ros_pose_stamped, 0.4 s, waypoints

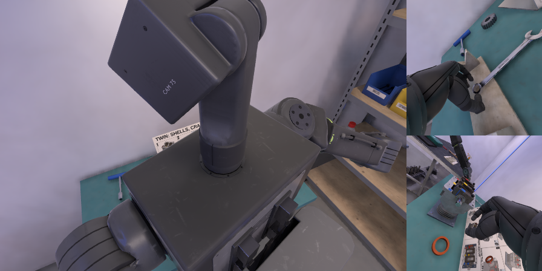R 229 -353 241, 11 23 -97, 42 87 25, 11, tips 12 23 105, 13 56 105, 6 37 62, -8 34 55, -18 33 50. L 422 183 19, 0 0 -100, -98 18 0, 21, tips 13 -16 91, 14 -62 92, 5 -36 62, -8 -34 55, -18 -32 50. Base. Camera -97 145 976, 56 -42 -72, -64 -77 -4
right_pose: {position: {x: 0.2287, y: -0.3526, z: 0.2408}, orientation: {x: 0.222, y: 0.967, z: 0.125, w: 0.028}}
right_gripper: {position: 0.0106}
right_thumb: {thumb_x: 0.0123, thumb_y: 0.0232, thumb_z: 0.1048}
right_index: {index_x: 0.0129, index_y: 0.0558, index_z: 0.1050}
right_middle: {middle_x: 0.0057, middle_y: 0.0368, middle_z: 0.0618}
right_ring: {ring_x: -0.0082, ring_y: 0.0337, ring_z: 0.0551}
right_little: {little_x: -0.0179, little_y: 0.0327, little_z: 0.0499}
left_pose: {position: {x: 0.4224, y: 0.1831, z: 0.0186}, orientation: {x: -0.639, y: 0.769, z: 0.000, w: 0.000}}
left_gripper: {position: 0.0209}
left_thumb: {thumb_x: 0.0133, thumb_y: -0.0157, thumb_z: 0.0906}
left_index: {index_x: 0.0136, index_y: -0.0620, index_z: 0.0918}
left_middle: {middle_x: 0.0053, middle_y: -0.0363, middle_z: 0.0621}
left_ring: {ring_x: -0.0084, ring_y: -0.0335, ring_z: 0.0550}
left_little: {little_x: -0.0179, little_y: -0.0323, little_z: 0.0496}
base: {forward: 0.0000, left: 0.0000, turn_left: 0.000}

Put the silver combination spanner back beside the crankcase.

right_pose: {position: {x: 0.2286, y: -0.3528, z: 0.2408}, orientation: {x: 0.222, y: 0.967, z: 0.125, w: 0.028}}
right_thumb: {thumb_x: 0.0124, thumb_y: 0.0232, thumb_z: 0.1048}
right_index: {index_x: 0.0128, index_y: 0.0558, index_z: 0.1049}
right_middle: {middle_x: 0.0057, middle_y: 0.0369, middle_z: 0.0620}
right_ring: {ring_x: -0.0082, ring_y: 0.0337, ring_z: 0.0552}
right_little: {little_x: -0.0178, little_y: 0.0326, little_z: 0.0499}
left_pose: {position: {x: 0.4179, y: 0.1260, z: 0.0343}, orientation: {x: -0.649, y: 0.760, z: -0.003, w: 0.001}}
left_gripper: {position: 0.0211}
left_thumb: {thumb_x: 0.0134, thumb_y: -0.0154, thumb_z: 0.0906}
left_index: {index_x: 0.0136, index_y: -0.0630, index_z: 0.0918}
left_middle: {middle_x: 0.0053, middle_y: -0.0361, middle_z: 0.0614}
left_ring: {ring_x: -0.0084, ring_y: -0.0335, ring_z: 0.0548}
left_little: {little_x: -0.0178, little_y: -0.0323, little_z: 0.0497}
base: {forward: -0.0001, left: -0.0001, turn_left: 0.000}
